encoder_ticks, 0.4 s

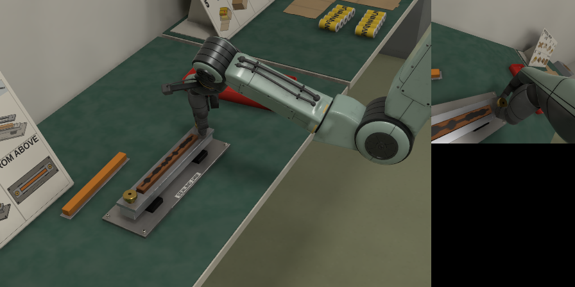R joints -25 14 97 -30 -88 51, 619 146 923, 0 -1 -100, 86 -52 0, 10, tips 20 36 148, 21 77 150, 8 53 81, -13 49 72. Torso joints 740. Camera -263 871 1737, 60 -52 -61, -68 -74 -4
1768,2206,3148,1706,1045,2624,10,20,36,148,21,77,150,8,53,81,-13,49,72,740

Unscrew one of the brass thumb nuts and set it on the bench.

1801,2177,3189,1784,1111,2472,0,20,41,147,21,72,149,8,54,76,-13,50,69,740
